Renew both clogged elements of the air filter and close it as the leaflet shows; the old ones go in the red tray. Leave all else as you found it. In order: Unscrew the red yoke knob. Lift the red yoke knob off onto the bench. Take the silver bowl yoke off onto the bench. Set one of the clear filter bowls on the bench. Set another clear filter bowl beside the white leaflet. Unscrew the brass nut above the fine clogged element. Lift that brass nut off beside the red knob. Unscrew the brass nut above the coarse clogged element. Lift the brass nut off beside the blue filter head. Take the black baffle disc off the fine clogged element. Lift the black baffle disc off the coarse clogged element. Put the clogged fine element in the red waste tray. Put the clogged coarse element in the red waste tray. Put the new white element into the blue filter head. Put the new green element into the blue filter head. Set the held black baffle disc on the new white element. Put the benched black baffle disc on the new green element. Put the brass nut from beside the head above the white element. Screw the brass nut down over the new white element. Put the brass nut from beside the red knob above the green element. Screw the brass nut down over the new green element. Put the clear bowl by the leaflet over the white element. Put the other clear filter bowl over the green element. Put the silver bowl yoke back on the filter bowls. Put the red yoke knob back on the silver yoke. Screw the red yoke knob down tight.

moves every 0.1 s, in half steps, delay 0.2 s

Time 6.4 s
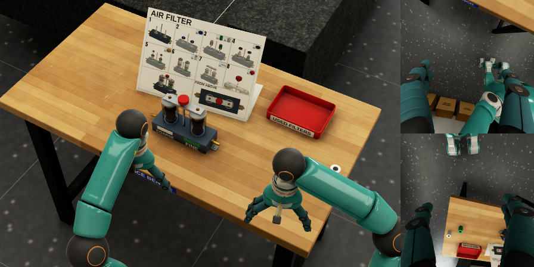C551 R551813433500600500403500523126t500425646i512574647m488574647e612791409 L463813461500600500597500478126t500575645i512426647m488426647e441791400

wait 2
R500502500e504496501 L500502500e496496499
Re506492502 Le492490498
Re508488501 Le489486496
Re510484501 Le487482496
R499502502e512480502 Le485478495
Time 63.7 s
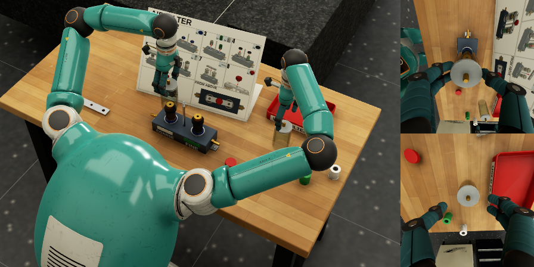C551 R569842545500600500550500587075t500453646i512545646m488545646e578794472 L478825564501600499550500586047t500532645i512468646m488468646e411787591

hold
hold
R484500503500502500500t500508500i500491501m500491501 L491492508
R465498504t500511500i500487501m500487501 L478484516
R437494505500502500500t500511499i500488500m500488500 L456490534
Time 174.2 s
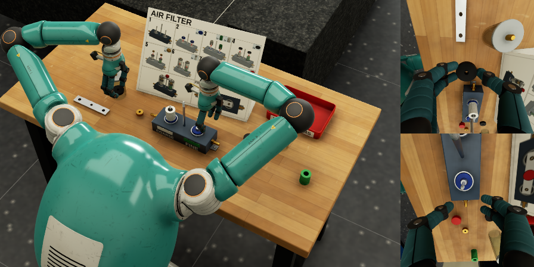C551 R514852545500600501550500587050t500466645i512533647m488533646e570791494 L434847580501600500550500587033t500525645i512476646m488475646e360801585

R601510446e536522398
R599508445e527518395
R600510448
R601508452
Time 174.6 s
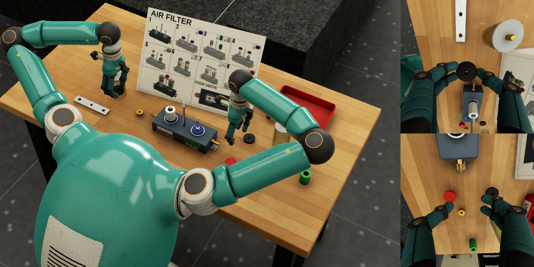C551 R536854534500600500550500587050t500466645i512533647m488533646e579796472 L434847580500600500550500587033t500525645i512476646m488475646e360801585

R600510450
R599510445
R600508443
R601506446
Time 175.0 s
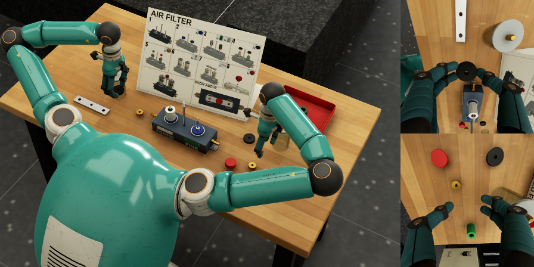C551 R558856523500600500550500587050t500466645i512533647m488533646e580801451 L434847580500600500550500587033t500525645i512476646m488475646e360801585

R598506449
R588508454
R566508464
R543506476
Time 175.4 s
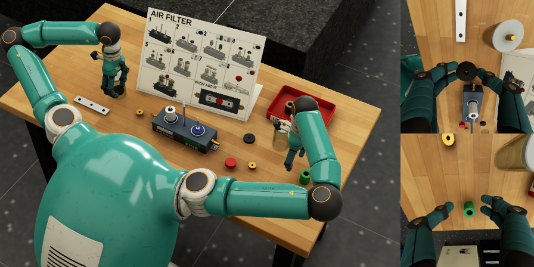C551 R579858512500600500550500587050t500466645i512533647m488533646e578803437 L434847580500600500550500587033t500525645i512476646m488475646e360801585

R520502490
R507500498
hold
hold
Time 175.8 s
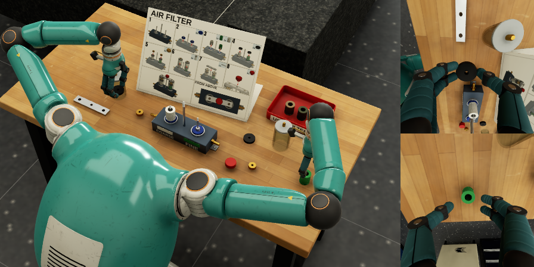C551 R585858509500600500550500587050t500466645i512533647m488533646e577803435 L434847580500600500550500587033t500525645i512476646m488475646e360801585

R498518499
R498534499
R497542501
R499542502t500504500i500496500m500496500 Lt500493499i500504500
R500536500t500512500i500488500m500489500
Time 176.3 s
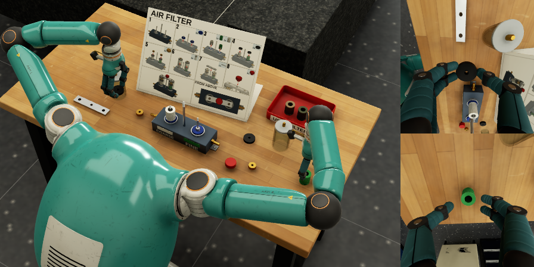C551 R585863509500600500550500587050t500466645i512533647m488533646e577804435 L434847580500600500550500587033t500525645i512476646m488475646e360801585

R500524500i500488500m500489500
R500512500t500512500i500488500m500489500 Lt500491498i500506499m500510497
R500504500t500502500i500498500m500499500
Rt500506498i500495498m500495499
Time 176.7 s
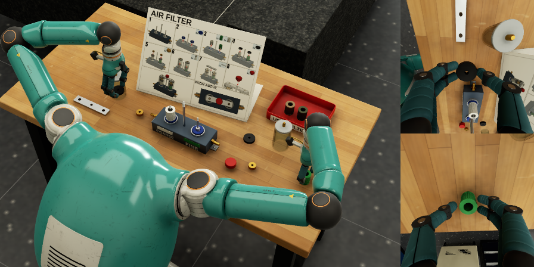C551 R585870509500600500550500587030t500476645i512523647m488523646e577804435 L434847580500600500550500587033t500525646i512476647m488475646e360801585

R500498500t500510496i500492497m500492498
R500488500t500512496i500490497m500490497
R500476500
R498464499t500511497
